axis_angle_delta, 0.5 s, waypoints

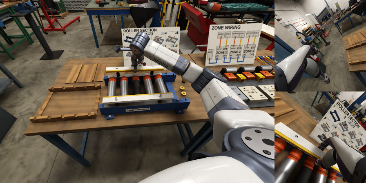R 655 -294 137, -1 0 -100, 93 -37 -1, 32, tips 15 23 124, 24 70 125, 6 70 125, -10 43 56, -22 42 51. L 441 395 384, 42 0 -91, -91 0 -42, 96, tips 15 12 123, 21 -106 124, 4 -106 125, -13 -107 122, -28 -104 102. Base. Camera 122 -37 555, 61 -31 -72, -45 -89 0

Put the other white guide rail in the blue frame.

right position: 0.0 0.0 -0.4; rotation: -0.03 -0.20 0.98 0.9; gripper: 1.8; thumb: 0.2 2.2 -0.6; index: -0.1 -1.2 -0.3; middle: 0.0 -0.9 -0.3; ring: 0.0 0.0 0.0; little: 0.0 0.0 0.0
left position: 0.0 -0.1 0.0; rotation: 0.07 1.00 0.07 0.9
base: 0.0 0.0 0.0
